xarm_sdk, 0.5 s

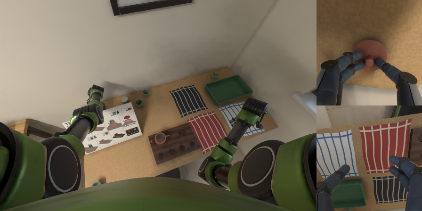R 392 -491 1003, 0 0 -100, -31 95 0, 77, tips 0 -48 145, 12 47 147, -12 47 147. L 561 500 792, 0 0 -100, -43 90 0, 21, tips 0 19 146, 12 -21 147, -12 -16 147. Base. Camera 98 0 1715, 48 1 -88, 2 -100 0
right.set_servo_cartesian([391.5, -491.4, 1002.8, 180.0, 0.1, -162.1])
right.set_gripper_position(520)
right.move_thumb(0.0, -47.6, 145.2)
right.move_index(11.5, 46.7, 146.6)
right.move_middle(-11.5, 46.6, 146.7)
left.set_servo_cartesian([560.5, 499.5, 791.7, -179.9, 0.1, -154.7])
left.set_gripper_position(142)
left.move_thumb(0.0, 19.5, 146.0)
left.move_index(11.5, -20.9, 147.5)
left.move_middle(-11.5, -16.5, 146.7)
base.move(0.0, 0.0, 0.0)

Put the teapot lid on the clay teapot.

right.set_servo_cartesian([392.1, -490.8, 1002.9, 180.0, 0.1, -162.1])
right.set_gripper_position(522)
right.move_thumb(0.0, -47.9, 145.2)
right.move_index(11.5, 46.6, 146.6)
right.move_middle(-11.5, 47.0, 146.7)
left.set_servo_cartesian([558.6, 498.9, 792.1, -179.9, 0.0, -154.7])
left.set_gripper_position(0)
left.move_thumb(0.0, 14.8, 145.8)
left.move_index(11.5, -10.3, 146.7)
left.move_middle(-11.5, -7.5, 146.9)
